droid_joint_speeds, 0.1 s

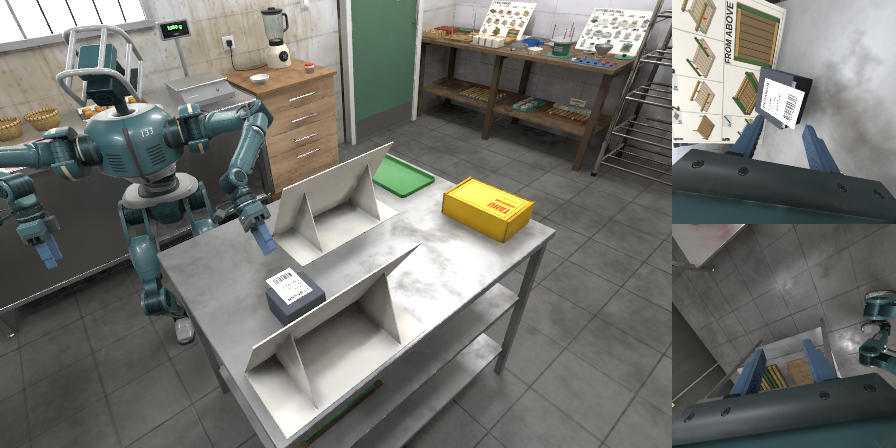R joints 127 49 -121 106 -79 72 -42, 490 -231 980, 25 2 -97, -97 -7 -25, 52. L joints 113 39 -125 78 -110 50 -23, 687 319 966, 68 19 -71, -68 -19 -70, 54. Torso joints 319. Base. Camera 1508 239 1634, -76 26 -60, 36 93 -6

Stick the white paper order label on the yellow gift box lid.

[0.01, 0.02, 0.00, 0.02, 0.00, 0.01, 0.00, 0.53, -0.13, 0.00, 0.10, -0.07, -0.09, -0.01, -0.01, 0.51, -0.003, 0.000, 0.000, 0.00]
